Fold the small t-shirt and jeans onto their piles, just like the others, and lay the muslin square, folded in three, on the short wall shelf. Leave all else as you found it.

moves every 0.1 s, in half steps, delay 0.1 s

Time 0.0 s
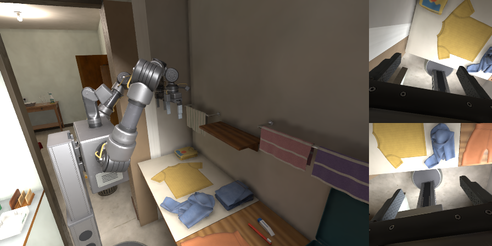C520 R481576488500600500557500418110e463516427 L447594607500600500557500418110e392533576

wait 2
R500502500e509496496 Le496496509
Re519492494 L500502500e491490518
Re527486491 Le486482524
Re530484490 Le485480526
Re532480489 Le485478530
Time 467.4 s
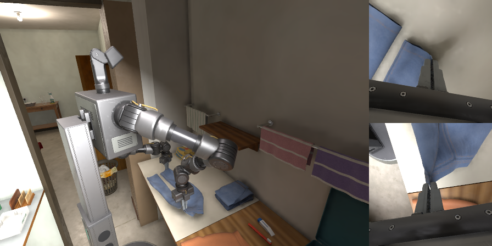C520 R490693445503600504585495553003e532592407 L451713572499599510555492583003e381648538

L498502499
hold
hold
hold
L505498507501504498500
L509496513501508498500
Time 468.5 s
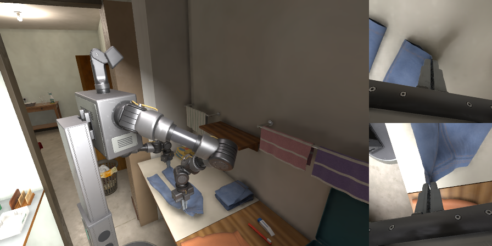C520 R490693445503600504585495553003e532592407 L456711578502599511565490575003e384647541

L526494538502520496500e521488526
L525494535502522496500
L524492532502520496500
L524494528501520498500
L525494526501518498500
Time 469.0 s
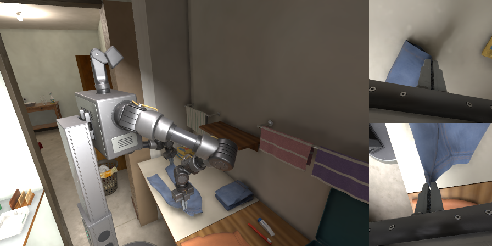C520 R490693445503600504585495553003e532592407 L462710587507599512577487563003e390644546

L524500523501518498500
L523502521502516496500
L524506519502516496500
L527508518502516496500
L527510518501518498500
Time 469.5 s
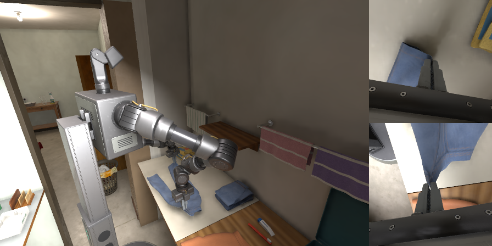C520 R490693445503600504585495553003e532592407 L468711592510599511585485551003e395640551

L527512518501516498500
L526512515501516498500
L525514512501514498500
L523512512501514498500
L521510513501512498500
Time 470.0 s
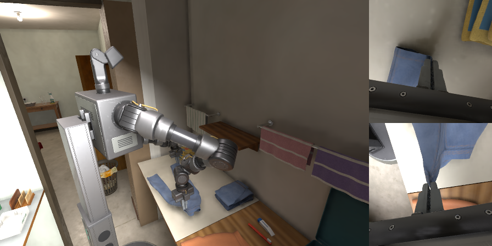C520 R490693445503600505585495553003e532592407 L474714595512599511590484540003e403634556

L515508510501510498500
L510506507501508498500
L504502504
hold
hold
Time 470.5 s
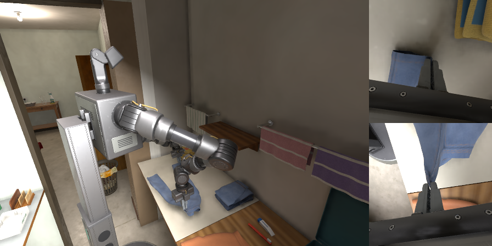C520 R490693445503600505585495553003e532592407 L477716597514598510592483534003e406631558

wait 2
L501506503502500496500
L503510504503500495500
L502514501504500491500
L502514501504502488500
L502516501504502488500
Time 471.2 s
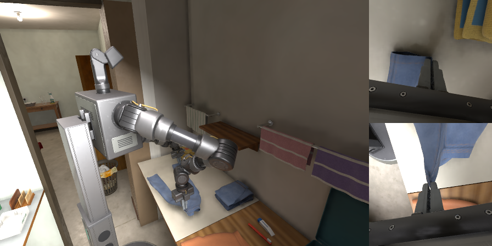C520 R490694445503600505585495553003e532592407 L477718597518598512592479534003e405632557

L503510504504500488514
L504504502504500491506
L504498502504500491518
L508496502504500491500
L510496503504500493519
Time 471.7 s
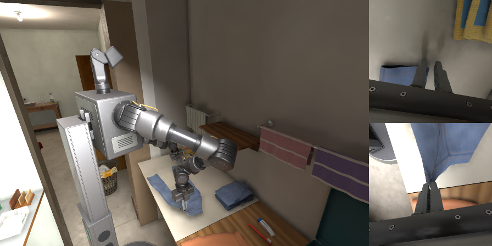C520 R490694445503600504585495553003e532592407 L478719598526595515590470533010e401635556

L512496504503500495500
L513496504502500496500
L515496505
L519498507501500498500
L522498509
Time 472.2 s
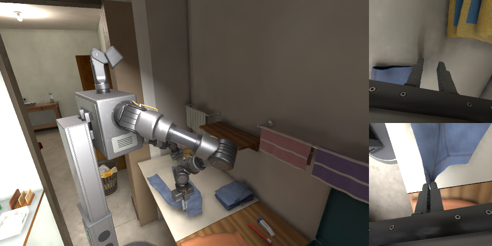C520 R490693445503600504585495553003e532592407 L481718599530594517588466533027e404633556

L522500509
L524498510
L522498509
L519498507
L513496504500500500504
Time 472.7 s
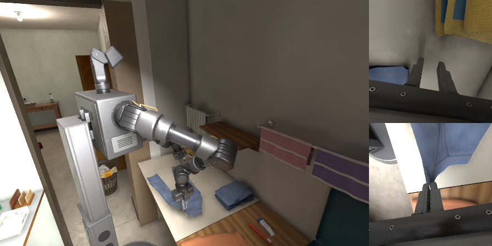C520 R490693445503600504585495553003e532592407 L487718601530594517588466532027e415623560

L510490503
L506480501
L503472499
L500468496
L496470494e464530496
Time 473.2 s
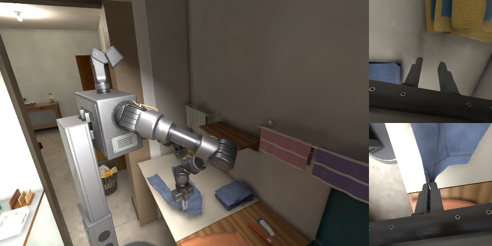C520 R490693445503600504585495553003e532592407 L489714601530594517588466532031e412626559

L489474490501500503503
L478478482500498504500
L468480475500498504500
L454482471500496504496
L446482464499496506500
